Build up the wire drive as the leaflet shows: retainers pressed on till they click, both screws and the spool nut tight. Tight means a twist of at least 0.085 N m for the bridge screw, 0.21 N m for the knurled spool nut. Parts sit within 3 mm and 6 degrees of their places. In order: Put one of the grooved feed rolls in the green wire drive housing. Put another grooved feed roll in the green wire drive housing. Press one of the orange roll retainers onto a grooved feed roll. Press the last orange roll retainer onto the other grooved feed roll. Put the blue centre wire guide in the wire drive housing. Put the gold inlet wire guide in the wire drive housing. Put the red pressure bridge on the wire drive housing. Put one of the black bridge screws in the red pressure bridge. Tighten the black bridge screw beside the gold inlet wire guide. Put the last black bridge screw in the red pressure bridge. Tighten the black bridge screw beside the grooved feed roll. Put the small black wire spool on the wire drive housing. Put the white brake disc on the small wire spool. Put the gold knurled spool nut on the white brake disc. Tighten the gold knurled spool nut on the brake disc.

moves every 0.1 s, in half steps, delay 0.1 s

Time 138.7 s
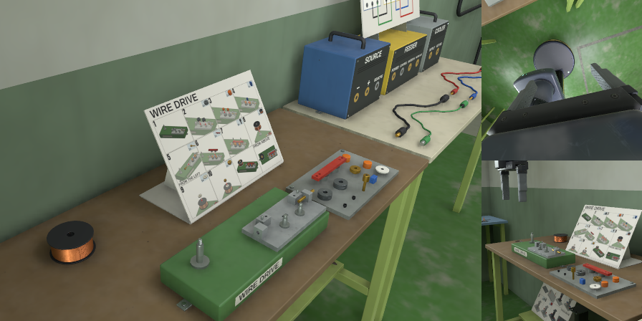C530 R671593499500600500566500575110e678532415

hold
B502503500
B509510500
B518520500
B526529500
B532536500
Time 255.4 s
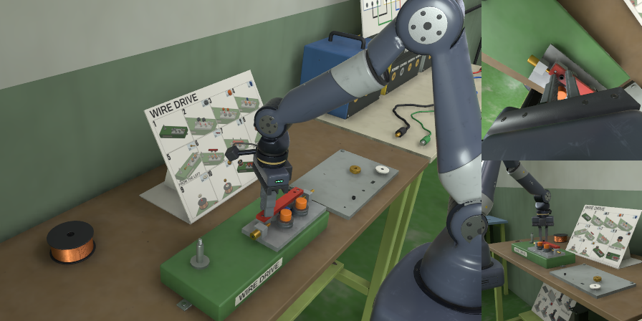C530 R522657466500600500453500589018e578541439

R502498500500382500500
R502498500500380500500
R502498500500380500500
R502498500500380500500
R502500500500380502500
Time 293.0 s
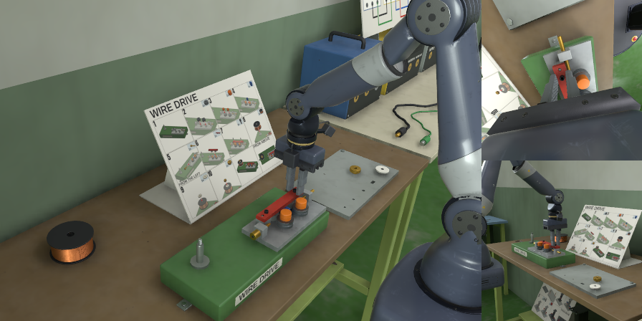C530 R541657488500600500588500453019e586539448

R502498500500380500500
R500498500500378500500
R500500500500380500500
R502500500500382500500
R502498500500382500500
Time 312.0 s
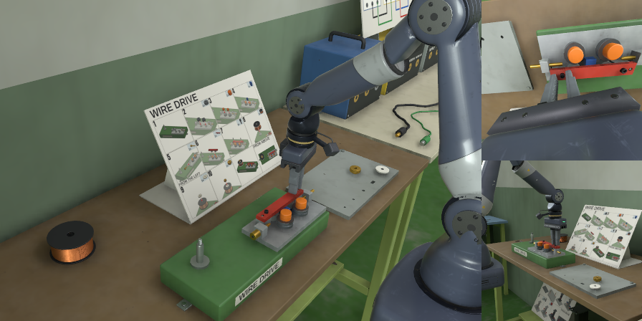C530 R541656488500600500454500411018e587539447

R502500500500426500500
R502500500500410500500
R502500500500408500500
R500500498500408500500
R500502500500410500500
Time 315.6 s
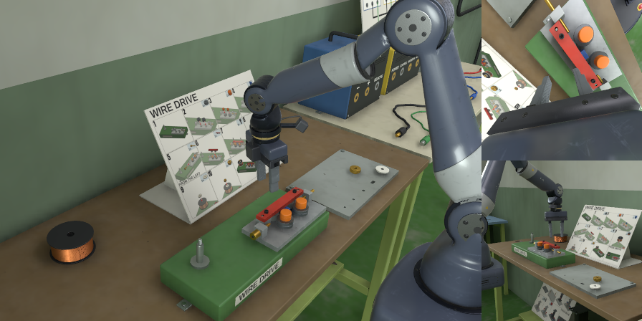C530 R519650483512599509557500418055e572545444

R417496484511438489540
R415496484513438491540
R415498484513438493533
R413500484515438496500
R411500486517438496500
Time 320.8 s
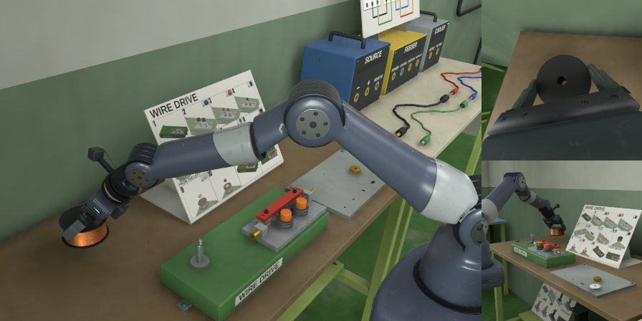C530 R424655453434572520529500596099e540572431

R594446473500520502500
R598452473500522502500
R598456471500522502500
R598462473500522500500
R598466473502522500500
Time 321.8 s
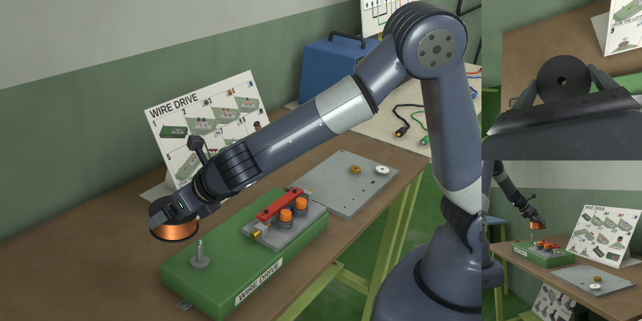C530 R476640439445572543562500578099e573541418

R544510487
R521506496
R508498499
hold
hold
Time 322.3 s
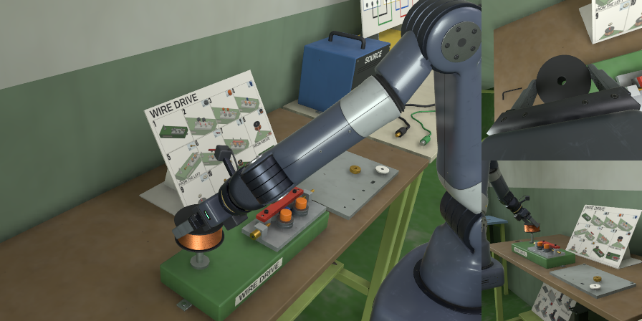C530 R484642436447572544564500577099e575540417

R504494498502500502500
hold
R504496496502500500500
hold
R502498498
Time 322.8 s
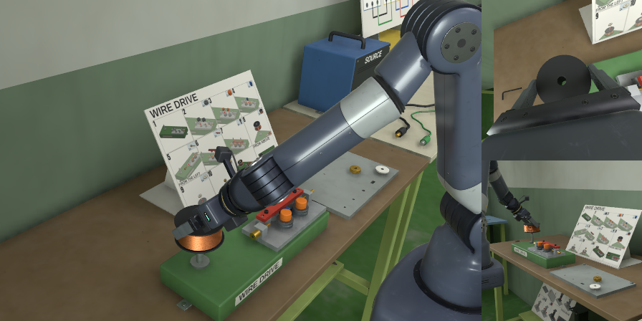C530 R484643436447572545564499577099e575540417

R502500500
R504504500
R504504498
R504504498
R504504498
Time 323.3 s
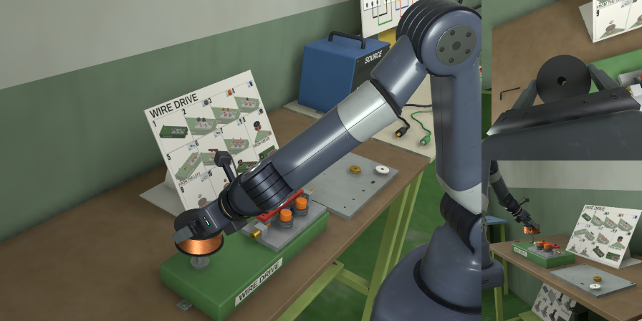C530 R484645436447572545564499577099e573541416

R504504498
R504504498
R504504500
R504504500
R502506498
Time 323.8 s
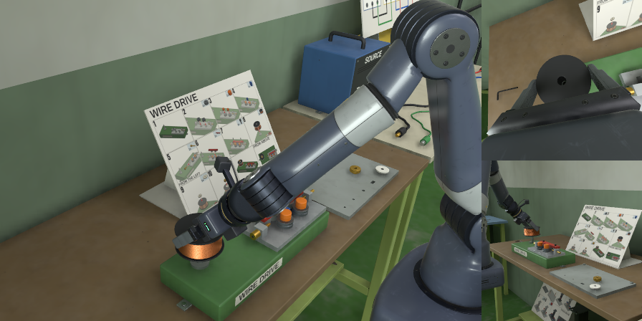C530 R484648436447572545564499577099e571543416

R502504498
R502504498
R502504498
R502506498
R502504498
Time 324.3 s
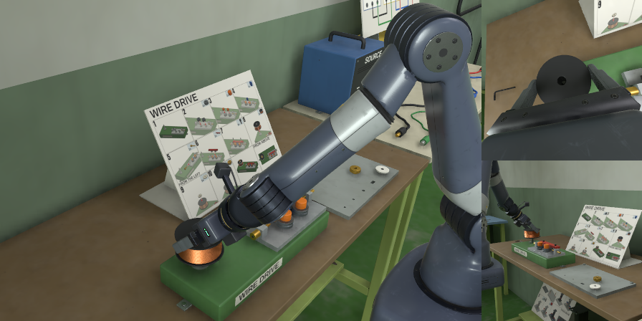C530 R484652436447572545564499577099e569544416

R502504498
R502504498
R502504498
R502504498
R502504498500500502500
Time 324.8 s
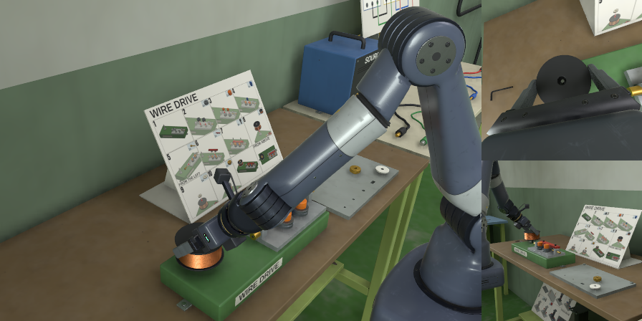C530 R484655436447572545564499577099e567545416

R502504498
R502504498
R502504498
R502504498
R502504498
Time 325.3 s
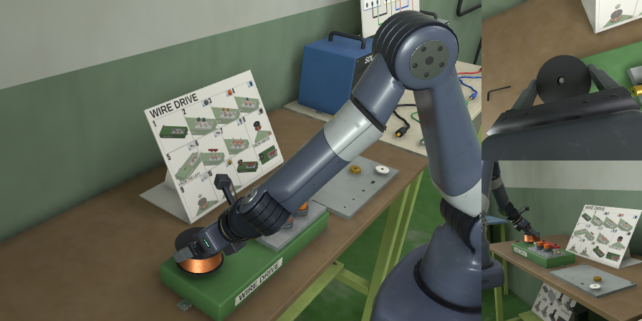C530 R484658436447572545564499577099e564547415

R502504498
R502502498
hold
R502504498
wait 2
R502494500500500500500
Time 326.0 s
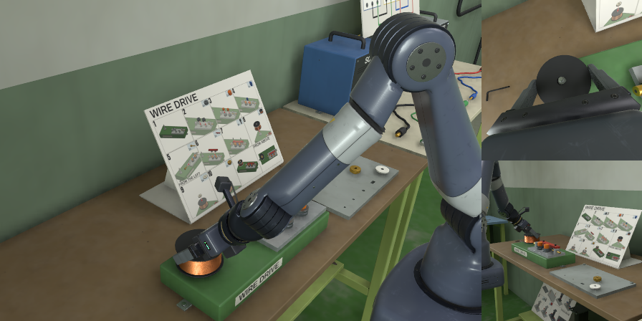C530 R484658436446571545564500576099e564547415

hold
hold
hold
R504494500
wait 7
R502498500500500500514
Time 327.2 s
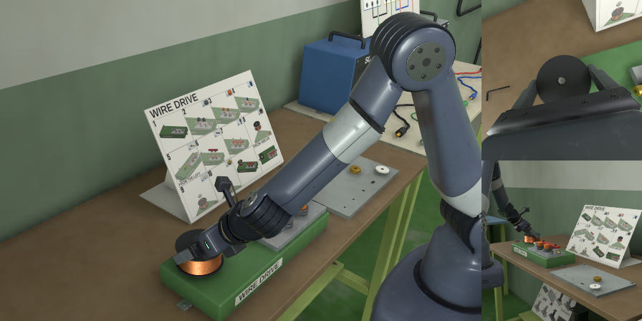C530 R484658436447571545564500577099e564547415

hold
hold
hold
hold
R502488500
R500474500
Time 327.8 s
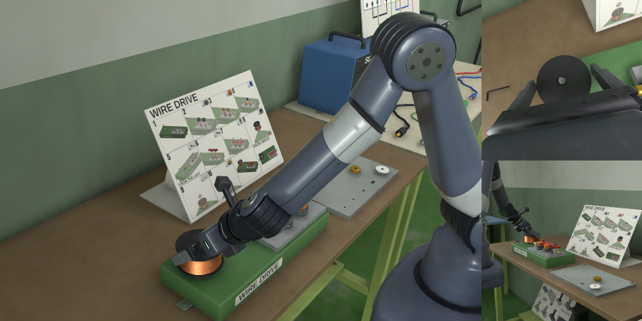C530 R484657436447571545564500577110e565547415

R502456500
R506446503
R530456524496506496500
R557474551493514491500
R575488567491518491500
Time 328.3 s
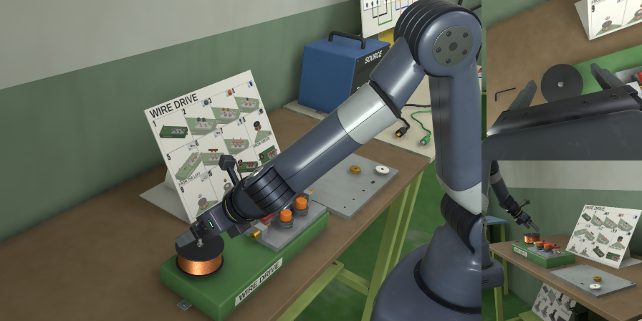C530 R490647441451574546568500573110e575540419

R585496570491520491460
R587500570489520491460
R585502570489520491460
R585502570489522491460
R585504568489520491464
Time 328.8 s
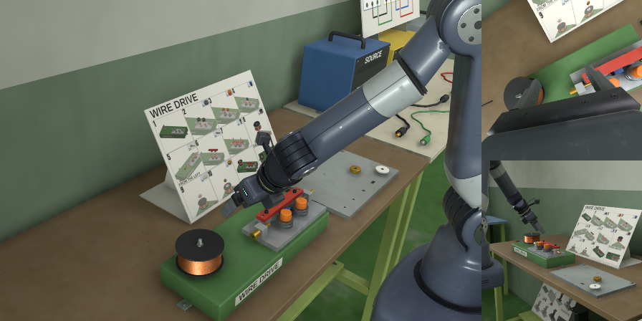C530 R512647460466582546580500559082e587535426

R585506568487520490500
R585506568487520492500
R587506570489520493500
R585508568489520493500
R583510568487522492500
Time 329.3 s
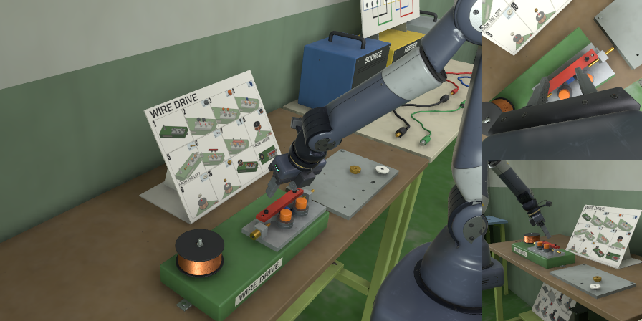C530 R535649479480589540590500544055e597533431

R585510568487522494500
R585510570487520494500
R583510568487520494500
R583510568487520494500
R583510570489520495500
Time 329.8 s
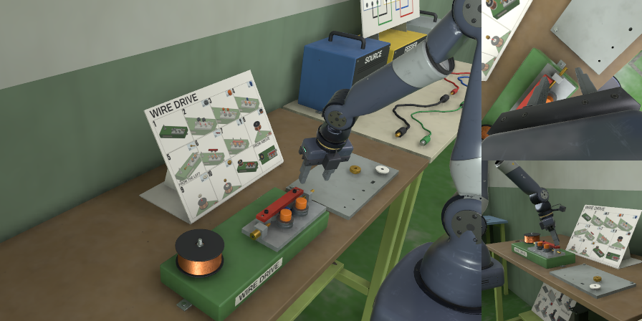C530 R557652498491595530597501526055e600533438

R581514570488520497500
R581516568486520496500
R581518568486520496500
R579518565486520498500
R581518566486520498500
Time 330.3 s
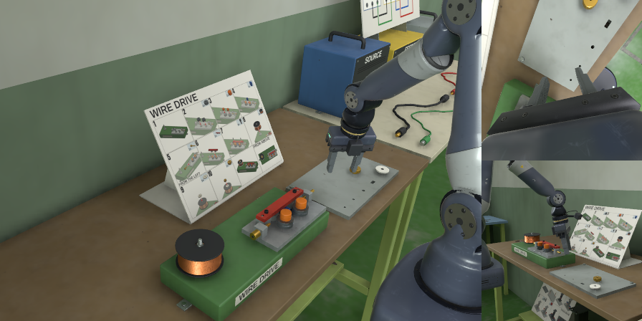C530 R578656516498598518600501507055e603537453

R579518565486520498500
R577518565486520498500
R579520565486520500500
R577524565486520500500
R575528565486520500500
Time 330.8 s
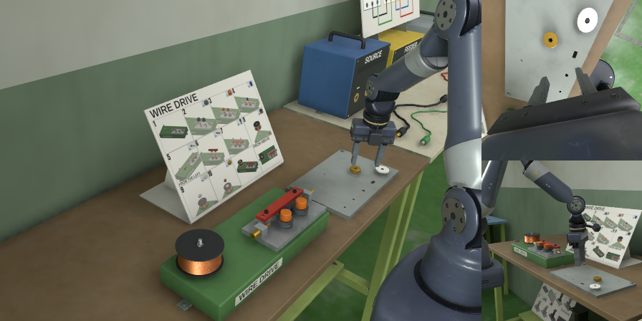C530 R600662535500600504599501488055e609546471

R571530563492514501500
R570532560
R553528544
R533522526
R517512512
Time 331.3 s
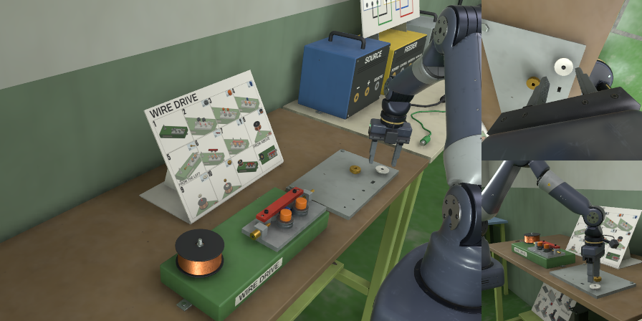C530 R615670549499600500598501482055e616556485

hold
R500498500
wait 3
R498498498
hold
R498498498
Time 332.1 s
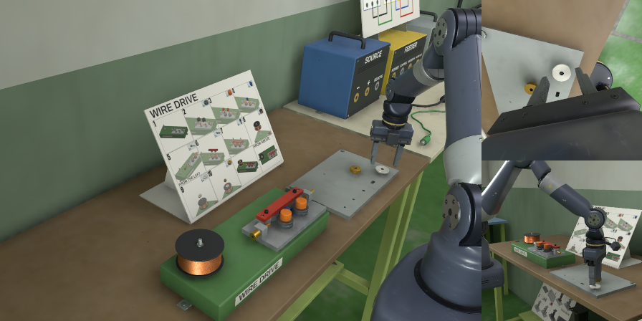C530 R616671549499600501598501482055e616556485

hold
hold
R500510498
R500522498
R500524498498500498500
R502520500
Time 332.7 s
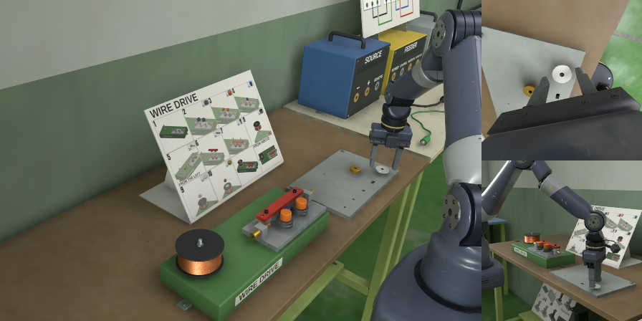C530 R616674549500600500598500482055e616558487

R500510500
hold
hold
R500498498500500500460
R500500498500500500460
R500500498500500500460
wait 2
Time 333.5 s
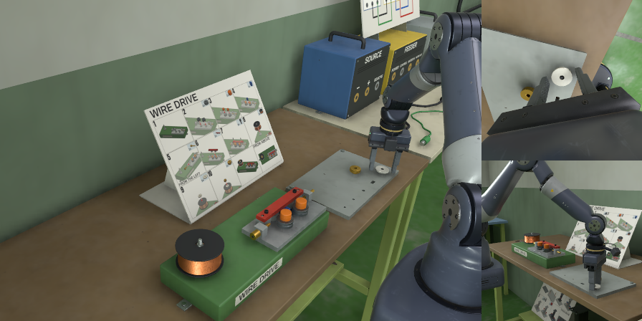C530 R615676549500600500598500482053e616559488

R500498500502500500460
R500498500502500500460
R500498498500500500490
R500498498500500500490
R500500498500500500490
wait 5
R500486500
